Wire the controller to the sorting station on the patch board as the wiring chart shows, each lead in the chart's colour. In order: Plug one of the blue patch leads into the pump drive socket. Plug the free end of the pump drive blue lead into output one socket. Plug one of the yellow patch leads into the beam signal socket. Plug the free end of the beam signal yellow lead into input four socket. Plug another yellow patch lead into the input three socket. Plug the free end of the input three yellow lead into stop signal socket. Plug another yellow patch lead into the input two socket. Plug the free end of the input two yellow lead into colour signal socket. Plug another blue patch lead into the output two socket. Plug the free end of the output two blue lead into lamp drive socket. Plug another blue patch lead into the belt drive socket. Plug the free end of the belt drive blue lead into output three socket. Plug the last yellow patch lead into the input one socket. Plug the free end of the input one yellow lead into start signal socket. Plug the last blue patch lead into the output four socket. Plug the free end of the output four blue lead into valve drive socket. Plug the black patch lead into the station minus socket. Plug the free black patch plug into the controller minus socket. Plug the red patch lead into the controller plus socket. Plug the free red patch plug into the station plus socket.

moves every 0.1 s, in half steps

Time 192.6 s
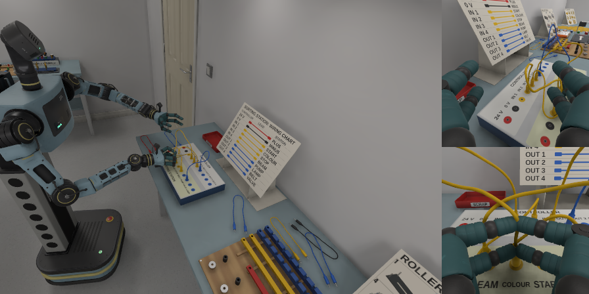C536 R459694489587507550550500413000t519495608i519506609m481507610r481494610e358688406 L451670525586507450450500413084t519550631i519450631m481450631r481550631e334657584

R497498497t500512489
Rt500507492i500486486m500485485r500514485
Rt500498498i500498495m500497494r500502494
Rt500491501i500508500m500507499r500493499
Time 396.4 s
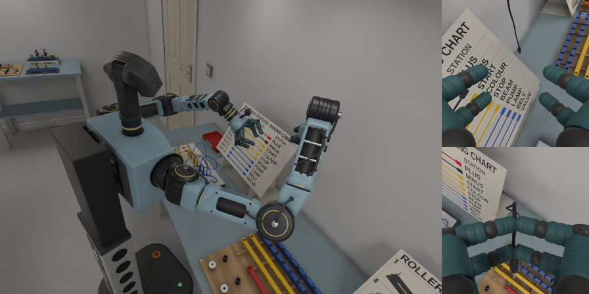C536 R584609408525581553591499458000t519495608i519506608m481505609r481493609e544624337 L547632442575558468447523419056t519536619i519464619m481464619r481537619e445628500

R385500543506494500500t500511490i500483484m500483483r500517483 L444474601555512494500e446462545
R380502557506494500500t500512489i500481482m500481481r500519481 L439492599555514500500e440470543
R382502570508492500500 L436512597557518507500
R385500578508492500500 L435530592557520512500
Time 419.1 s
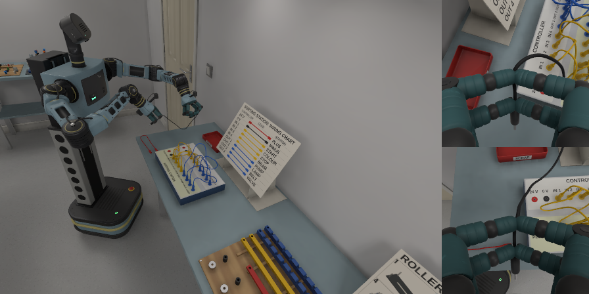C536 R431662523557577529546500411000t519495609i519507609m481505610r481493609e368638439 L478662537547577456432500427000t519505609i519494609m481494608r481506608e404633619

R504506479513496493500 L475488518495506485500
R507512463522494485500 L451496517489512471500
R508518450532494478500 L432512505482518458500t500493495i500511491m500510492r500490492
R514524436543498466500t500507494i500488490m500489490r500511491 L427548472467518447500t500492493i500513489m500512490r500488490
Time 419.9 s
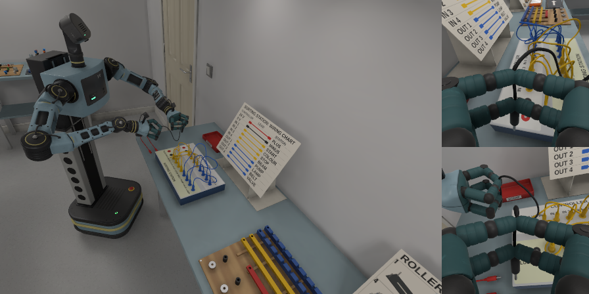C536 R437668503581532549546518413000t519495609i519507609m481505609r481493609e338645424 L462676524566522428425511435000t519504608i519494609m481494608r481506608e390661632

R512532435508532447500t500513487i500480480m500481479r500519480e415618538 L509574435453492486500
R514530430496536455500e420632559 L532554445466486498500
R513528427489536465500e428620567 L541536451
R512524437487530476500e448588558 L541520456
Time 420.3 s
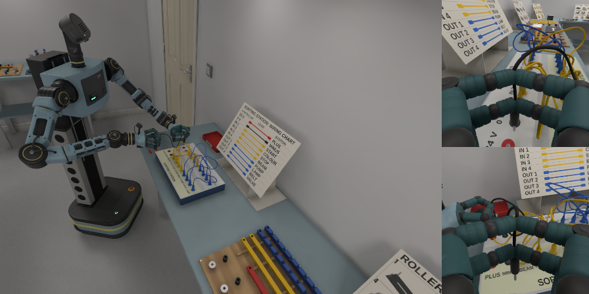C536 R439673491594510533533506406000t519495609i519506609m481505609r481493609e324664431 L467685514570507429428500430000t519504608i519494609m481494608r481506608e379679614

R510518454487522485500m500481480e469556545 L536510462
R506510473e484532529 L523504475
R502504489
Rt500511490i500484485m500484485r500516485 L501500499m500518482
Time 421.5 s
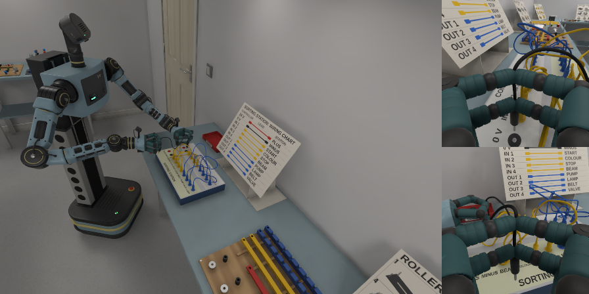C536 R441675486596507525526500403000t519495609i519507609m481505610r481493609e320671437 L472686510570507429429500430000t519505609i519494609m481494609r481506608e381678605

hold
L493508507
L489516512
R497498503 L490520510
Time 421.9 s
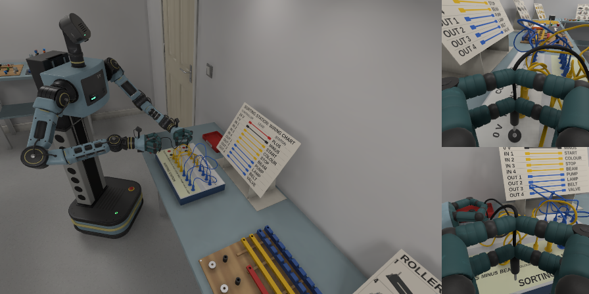C536 R441675486596507526526500403000t519495609i519507609m481505610r481493609e320671437 L471688511570507429429500430000t519505609i519494609m481494609r481506608e380679606

L496518504
L501514499
L503514497
L500510500
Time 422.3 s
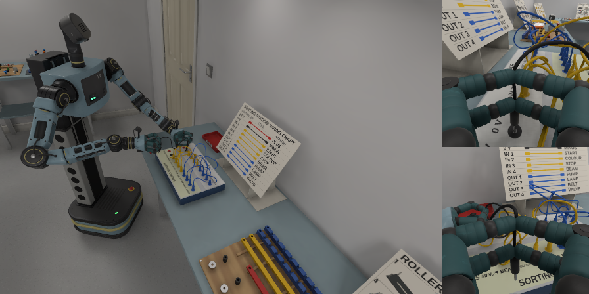C536 R441675486596507525526500403000t519495609i519507609m481505610r481493609e320671437 L471691510570507429429500430000t519505609i519494609m481494609r481506608e379680604

L496508504
L492506509
L488506513
L490510513t500492493i500512490m500512490r500489491
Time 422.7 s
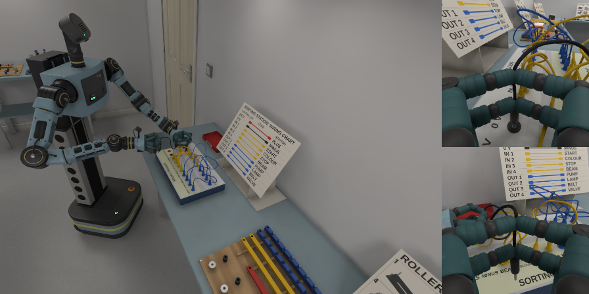C536 R441674486596507526526500403000t519495609i519507609m481505610r481493609e320671437 L470691511570507429429500430000t519505609i519494609m481493609r481506609e378681605

L493516510t500491492i500514488m500514488r500487489
L496520507t500489490i500516485m500516485r500485486
L496522504t500488489i500517483m500517483r500483484
L496528504t500487488i500519481m500519480r500482481
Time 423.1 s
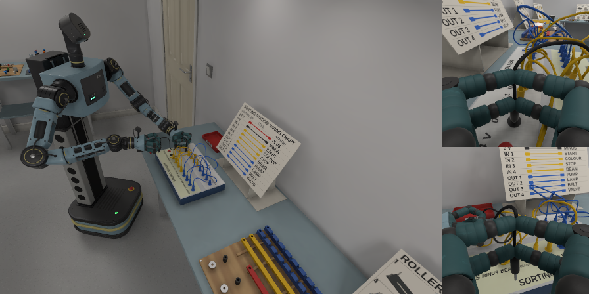C536 R441674486596507525526500403000t519495609i519507609m481505610r481493609e320671437 L469693512570506429429500430000t519504608i519494609m481493610r481506609e377681605

L497530506i500519480r500481480
L500526506
hold
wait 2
L500516506
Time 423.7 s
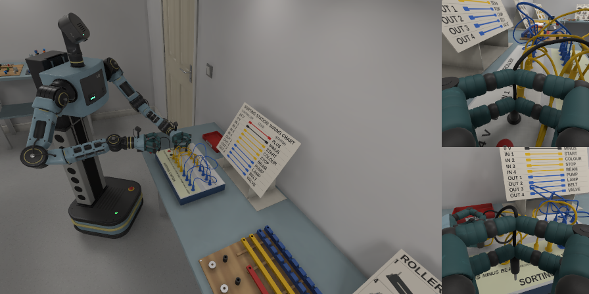C536 R440674486596507525526500403000t519495609i519507609m481505610r481493609e320671437 L469694512570506429429500430000t519504608i519494609m481493610r481506609e376682604

L500508506
L499502504
L499496504
L499498504
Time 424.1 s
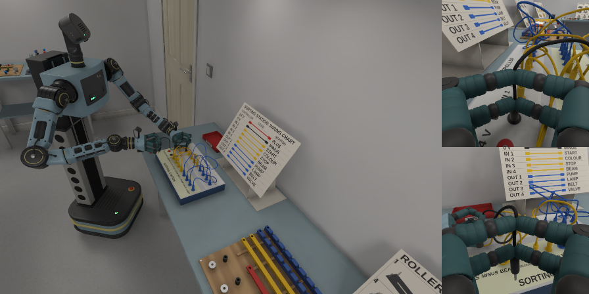C536 R441675486596507526526500403000t519495609i519507609m481505610r481493609e320671437 L469694512570507429429500430000t519504608i519494609m481493610r481506609e377682605

Li500519481r500481481
Lt500492492i500514487m500514486r500486487
Lt500502498i500502496m500503495r500498496
Lt500509500i500492500m500493499r500507500
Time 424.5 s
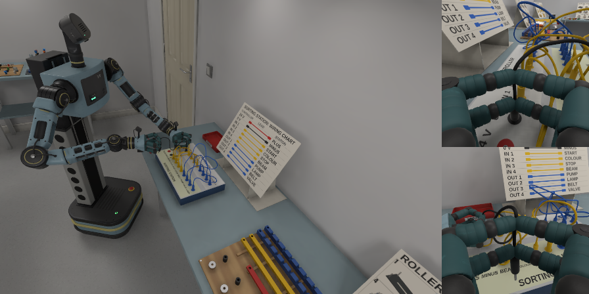C536 R441675486596507525526500403000t519495609i519507609m481505610r481493609e320671437 L469694512570507429429500430000t519505608i519494609m481493609r481506609e376682605

Lt500510501i500491501m500492500r500509500
Lt500510501i500490501m500491501r500510501
Lt500504501i500495501m500495501r500508501
Li500498500m500498500
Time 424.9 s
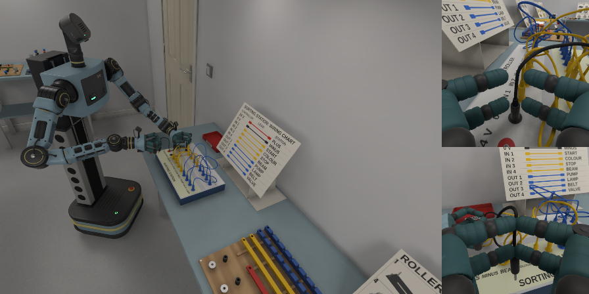C536 R441674486596507526526500403000t519495609i519507609m481505610r481493609e320671437 L469694512570507429429500429015t519516609i519485609m481485609r481516609e376682605

Lt500505500i500494500m500494500r500510500
L493498507t500514505i500485505m500485505r500520504
L489498512t500524516i500473520m500473520r500538518
L484496517t500529521i500474521m500474521r500540519
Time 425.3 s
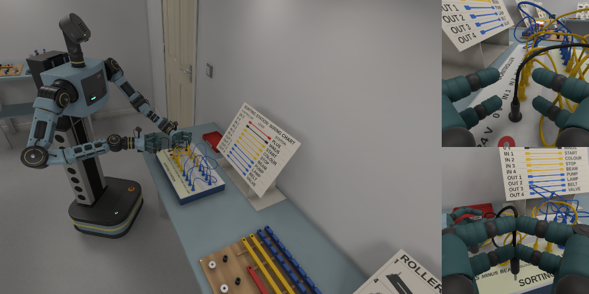C536 R441675486596507526526500403000t519495609i519507609m481505610r481493609e320671437 L469694513570507429429500429039t519528615i519473615m481473615r481532615e376682606

R494498500 L479494522i500481515m500481515r500525515
R481502493 L475492526i500487506m500487506r500516506
R461504483e453502506 L472488526r500505503
R433510467e416500514 L470486529r500499502
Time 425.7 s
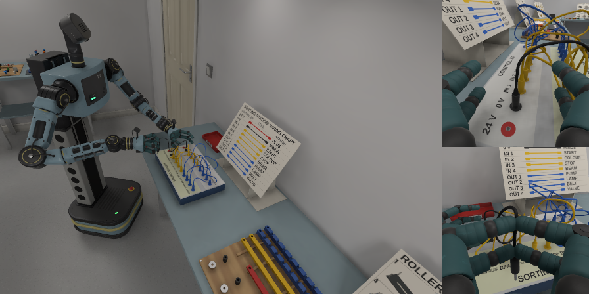C536 R438675485596507526526500403000t519495609i519507609m481505610r481493609e316671437 L465693517570507429429500429082t519550631i519452631m481452631r481561631e373683612

R408512452t500509493i500487490m500488489r500512490 L467484532r500491501
R388518444t500510492i500486488m500486487r500514488 L461480538r500490500
R387520448t500511490i500484486m500484485r500516486 L457476542
R439526492t500512488i500482483m500483482r500517483 L452470548r500496499
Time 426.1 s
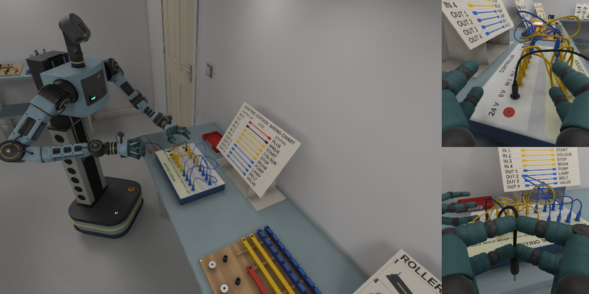C536 R421678475596507526526501403000t519495609i519506609m481505610r481493609e294666440 L458690523570507429429500429084t519550631i519450631m481450631r481552631e369684620

R506528547t500513487i500481481m500481480r500519481 L448462555e474490572
R566526587t500514487i500480480m500481479r500519480 L442452564r500499500
R594520602 L441446565
R602516599 L452450551
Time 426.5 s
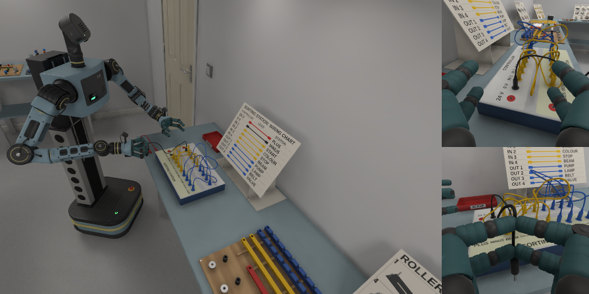C536 R427683486597506525525501403000t519495609i519506609m481505609r481493609e302676447 L449682534570508429429500429084t519550631i519450631m481450631r481550631e364682634

R600512592e624554537 L468462531
R588510575e611536534 L481468518
R578508557e594522528 L485468513
R566506541e577512523 L485464516
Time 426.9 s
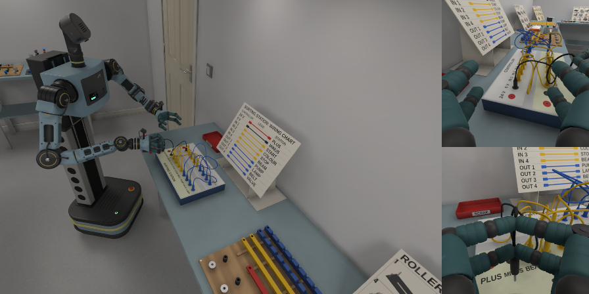C536 R444685500597506525525500403000t519495609i519506609m481505609r481493609e321685454 L444676538570507429429500429084t519550631i519450631m481450631r481550631e362679640

R557504529e566506521 L482464516
R550504520e556502517 L485470513
R540504513e544500511 L489478509
R524502506
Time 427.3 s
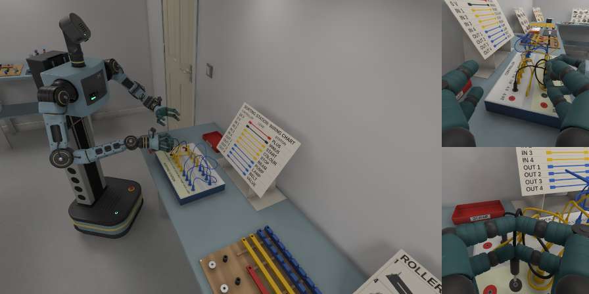C536 R454686505596507525525500403000t519495609i519506609m481505609r481493609e331686458 L442670541570507429429500429084t519550631i519450631m481450631r481550631e362676644

L497494503
R500498500
hold
hold
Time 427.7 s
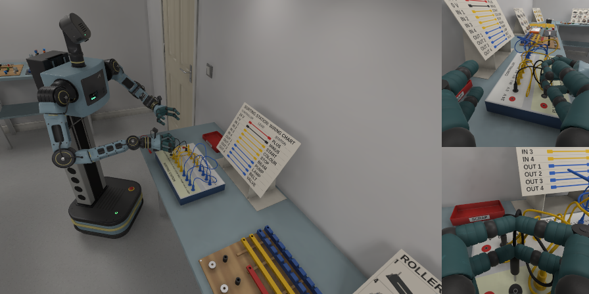C536 R455686505596507526526500403000t519495609i519506609m481505609r481493609e333686458 L441670541570507429429500430084t519550631i519450631m481450631r481550631e362676644

hold
hold
R499500499 L499500499
L497500497
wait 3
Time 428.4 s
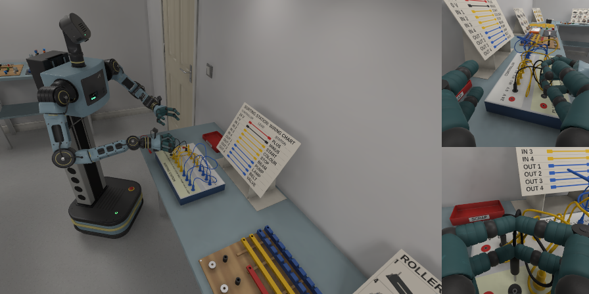C536 R455686505596507526526500403000t519495609i519506609m481505609r481493609e333686458 L441670541570507429429500430084t519550631i519450631m481450631r481550631e362676644

R489508498
R484516496
R486520498
R496518502
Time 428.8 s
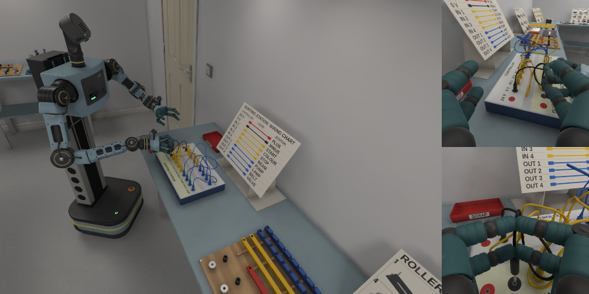C536 R453688504596507526526500403000t519495609i519506609m481505609r481493609e331687459 L441670541570507429429500430084t519550631i519450631m481450631r481550631e362676644

R503516503
R504514501
R500510500
R493506499
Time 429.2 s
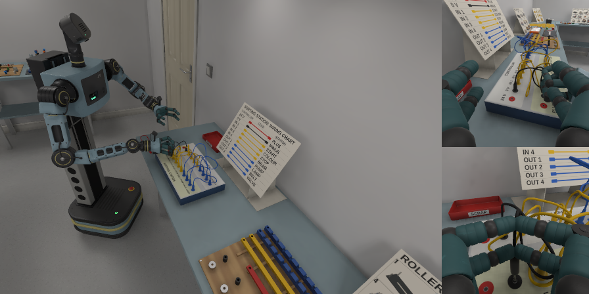C536 R454691505596507526526500403000t519495609i519506609m481505609r481493609e330688461 L441670541570507429429500430084t519550631i519450631m481450631r481550631e362676644

R484504496
R476506494
R477510492
R483516495
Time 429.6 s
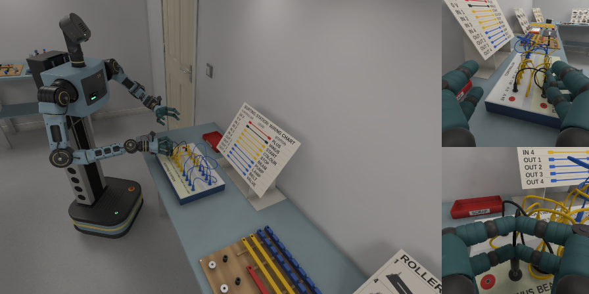C536 R452691504596506526526500403000t519495609i519506609m481505610r481493609e328688461 L441670541570507429429500430084t519550631i519450631m481450631r481550631e362676644

R490522496
R493526499
R494530497
R494532497
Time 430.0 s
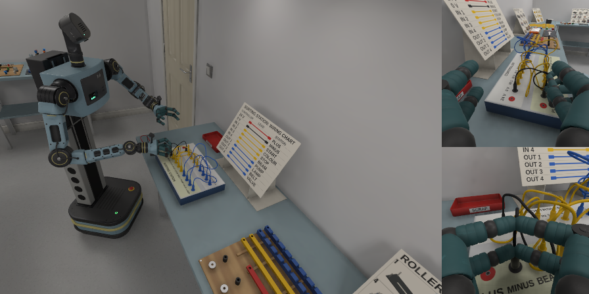C536 R450693504596506526526500403000t519495609i519506609m481505610r481493609e326689463 L441670541570507429429500430084t519550631i519450631m481450631r481550631e362676644

R497526497
hold
Rm500480478
hold
hold
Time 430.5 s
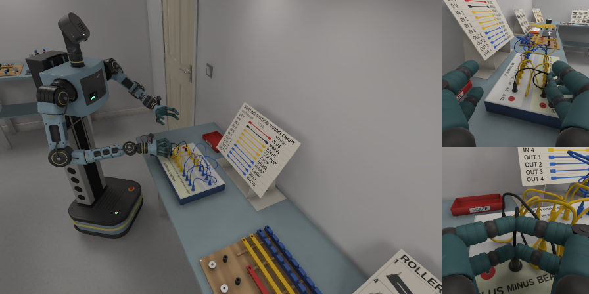C536 R450694504596506526526500403000t519495609i519506609m481505610r481493609e326689463 L441670541570507429429500430084t519550631i519450631m481450631r481550631e362676644

R497516497
R497510497
R499502499
R499496499
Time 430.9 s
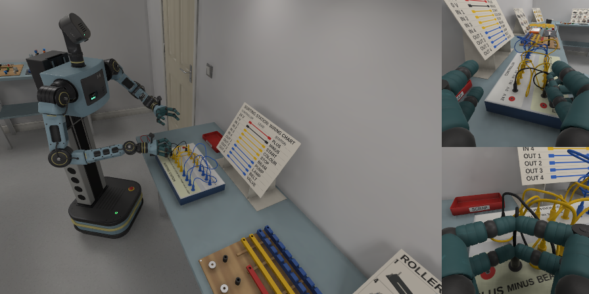C536 R450694504596507526526500403000t519495609i519506609m481505610r481493609e326689462 L441670541570507429429500430084t519550631i519450631m481450631r481550631e362676644

hold
R497498497i500481481 Lt500494499i500507499m500506499r500494500
Rt500509491i500486487m500486485r500514486 L496498502500502500500t500488490i500513488m500513488r500488489
R496498499t500501496i500496495m500496493r500505494 L499502501501504501500t500487487i500514487m500514487r500488488
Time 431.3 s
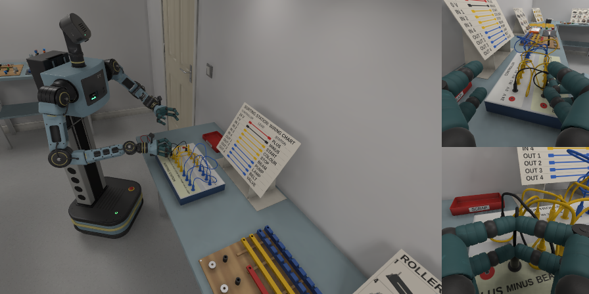C536 R450693504596507526526500403000t519495609i519506609m481505610r481492609e326688462 L442670541570507429429500430072t519544629i519455629m481455629r481545630e362676644

R490498499t500484500i500516500m500517499r500486500 L499504501503506500500t500484483i500517483m500517483r500483482
R484496496t500473506i500530508m500531507r500472507 L500506500504508501500t500488487i500513487m500513487r500487486
R476496494t500462519i500546523m500546522r500456523 L499506501504510501500t500490490i500510490m500510490r500489489
R471494492t500470521i500531521m500531521r500469521 L501506501504512504500t500491495i500509494m500509494r500491493
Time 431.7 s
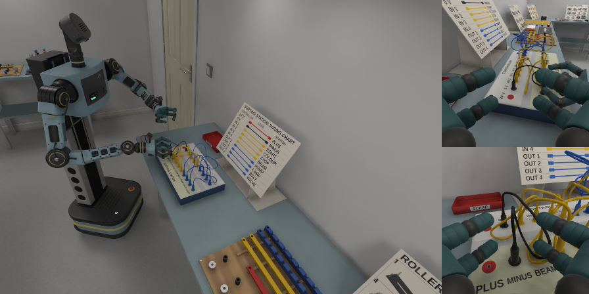C536 R448693503596507525526500403057t519464621i519537623m481537623r481464623e324688461 L442671541566510426425501434036t519526610i519473611m481474611r481527611e365673646

R469492492t500484514i500517513m500517513r500483513 L500508503506514505500t500492498i500508497m500508497r500491497
R464490491i500503504m500504505r500496504 L502508504507516504500t500496500i500503499m500503499r500497499
R460486490e467490483 L502508504509518505500t500497499i500504499m500504499r500495499
R456484489t500500501m500501502e461488480 L504508504509520505500t500497499i500505498m500505498r500496498
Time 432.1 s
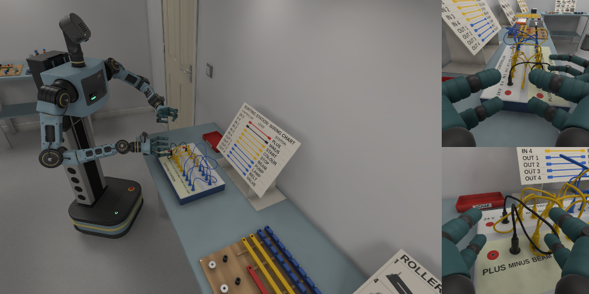C536 R441691501596507525526500403075t519454630i519546631m481546631r481454631e318687458 L442673541558515420419501441025t519520609i519479609m481479609r481521609e370665650

R449480487m500501501e456486480 L503508503509522505500t500499499i500501499m500501499r500499499
R444476486m500499500e450482480 L504510504509522505500t500497499i500504498m500504498r500496498
R446462487m500499499e454478473 L502510504509520505500t500501501i500500501m500500501r500500501
R453446486e468472464 L502508504509518505500t500501501i500500501m500500501
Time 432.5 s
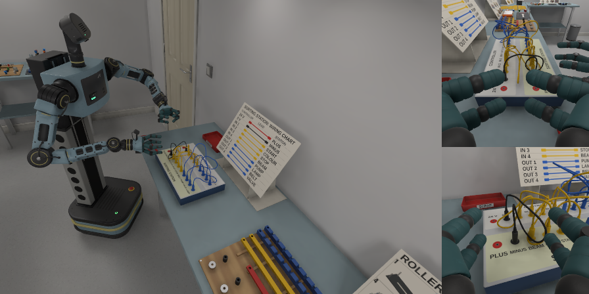C536 R432686499596507526526500403076t519454631i519546631m481546631r481454631e310684454 L443675541547520414412501452020t519518609i519482608m481482608r481518608e378652654

R471426484e493466449 L502508504509516505500
R495420479e520462441 L502506504507512504500
R532446472e545472452 L502506504506510503500
R558482467t500503497i500495494m500496495r500505495e559486473 L501506501504508504500
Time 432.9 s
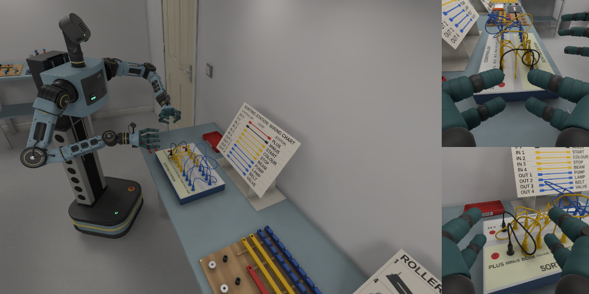C536 R433675495596507526526500403075t519454631i519546631m481545631r481454631e312677445 L443676542540524412409501459022t519519609i519481609m481481609r481519609e383642654

R561508470t500505495i500494493m500495493r500506494e553498490 L501506501503508503500
R547514479t500506492i500494491m500494491r500507491e539502496
R524510489t500506491i500495492m500495491r500506491 L499502501
Rt500504497i500496500m500496500r500504500
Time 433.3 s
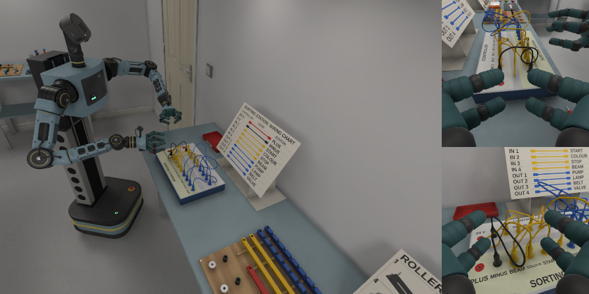C536 R441677491596507526526500403060t519462622i519538621m481538622r481462622e319677443 L444677542538525411408500461022t519519609i519481609m481481609r481519609e385638653

R500500500t500510498i500484496m500484497r500515497
Rt500502499i500496499m500496499r500503499
Rt500508497i500488495m500487495r500512495
Rt500511496i500484494m500484493r500517493 B499500499
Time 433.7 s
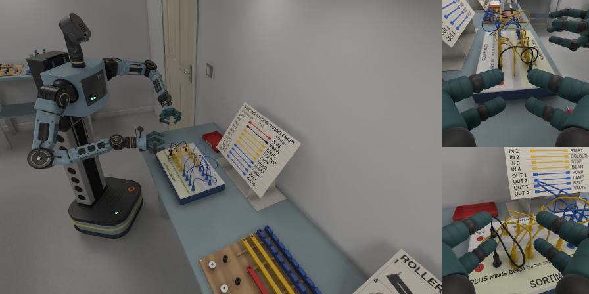C536 R441677491596507525526500403043t519469620i519528619m481528620r481472620e319677443 L444677542538526411408500461022t519519609i519481609m481481609r481519609e385638653

Rt500498500i500504500m500504500r500497500 L497498500 B490500492
Rt500492499i500511500m500512500r500489500 B476502480
B461503468
Rt500495499i500509500m500509500 B454504462
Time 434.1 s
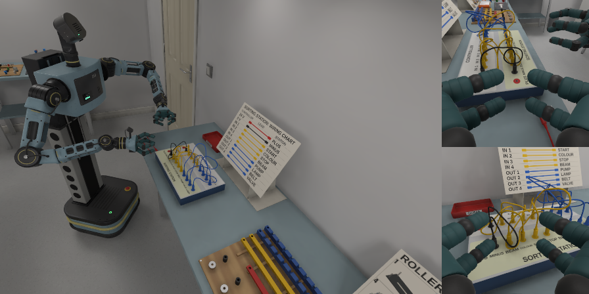C536 R426677485598507519519500402054t519464619i519534619m481534619r481466619e305677445 L432677536531526409405500467022t519519609i519481609m481481609r481519609e381638652

B456503463
B466503472
L510506498501500501500 B482501486
L511506500
